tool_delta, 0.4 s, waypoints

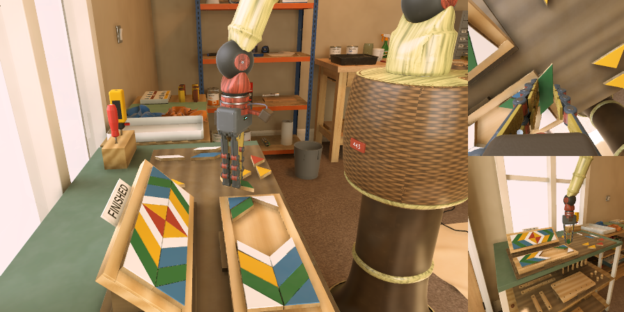R -2 363 788, -1 100 1, 44 0 90, 27. Base. Camera 445, 0 37 93, 100 1 0

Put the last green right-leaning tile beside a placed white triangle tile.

R414468500500499523492 B500500500
